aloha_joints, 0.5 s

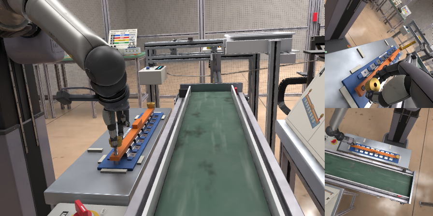R joints 109 49 11 53 -2 -79 -137, 450 -397 909, 0 0 -100, -17 99 0, 23, tips 14 22 105, 20 57 105, 6 57 105, -8 36 47. Torso joints 830. Base. Camera 656 -964 1138, -16 95 -26, 99 15 -5
[1.900, 0.861, 0.200, 0.932, -0.027, -1.382, -2.396, 0.28, 0.014, 0.022, 0.105, 0.020, 0.057, 0.105, 0.006, 0.057, 0.105, -0.008, 0.036, 0.047, 0.830, 0.000, 0.000, 0.000]

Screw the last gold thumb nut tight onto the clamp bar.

[1.846, 0.856, 0.219, 0.905, -0.012, -1.374, -2.414, 0.10, 0.015, 0.039, 0.099, 0.019, 0.048, 0.103, 0.005, 0.049, 0.102, -0.008, 0.036, 0.047, 0.830, 0.000, 0.000, 0.000]
